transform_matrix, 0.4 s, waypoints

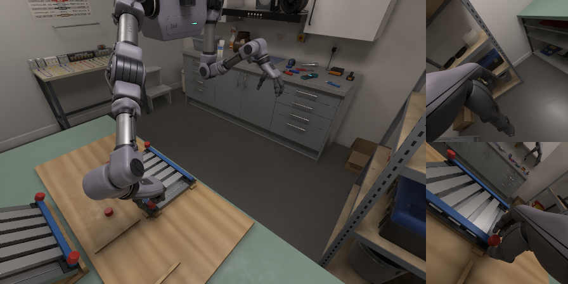R 443 -513 70, 1 0 -100, -5 100 0, 32, tips 15 23 124, 23 70 126, 5 70 125, -11 40 66, -27 38 60. L 411 260 214, 0 0 -100, -100 0 0, 96, tips 15 12 123, 26 -105 124, 5 -106 125, -16 -106 122, -40 -102 103. Base. Camera 870 -701 634, -53 61 -60, 75 66 2
right matrix: -0.999 -0.052 0.010 0.443 -0.052 0.999 0.000 -0.513 -0.010 0.000 -1.000 0.070; gripper: 0.032; thumb: 0.015 0.023 0.124; index: 0.023 0.070 0.126; middle: 0.005 0.070 0.125; ring: -0.011 0.040 0.066; little: -0.027 0.038 0.060
left matrix: 0.000 -1.000 0.001 0.411 -1.000 0.000 0.001 0.260 -0.001 -0.001 -1.000 0.214; gripper: 0.096; thumb: 0.015 0.012 0.123; index: 0.026 -0.105 0.124; middle: 0.005 -0.106 0.125; ring: -0.016 -0.106 0.122; little: -0.040 -0.102 0.103
base: 0.000 0.000 0.000

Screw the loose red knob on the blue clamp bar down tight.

right matrix: -0.999 -0.048 0.002 0.442 -0.048 0.999 -0.001 -0.513 -0.002 -0.001 -1.000 0.070; index: 0.022 0.070 0.126
left matrix: 0.000 -1.000 0.000 0.410 -1.000 0.000 0.000 0.260 0.000 0.000 -1.000 0.214
